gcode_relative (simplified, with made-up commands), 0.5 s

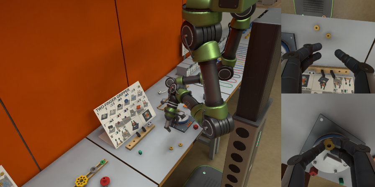R 370 -20 872, -1 -2 -100, 61 -79 1, 9, tips 0 -13 145, 12 15 145, -12 10 145. L 241 199 991, 0 0 -100, 0 100 0, 27, tips 0 23 145, 12 -21 146, -12 -22 147. Base. Camera -292 983 1883, 57 -60 -56, -76 -64 -10

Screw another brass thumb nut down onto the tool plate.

T1 G91 G1 X2.1 Y0.5 Z1.1 A0.2 B-0.4 C-41.4 S0.0
T1 M100 (middle) 0.0 -1.2 0.1
T2 G91 G1 X0.0 Y0.0 Z0.0 A0.0 B0.0 C0.0 S27.2
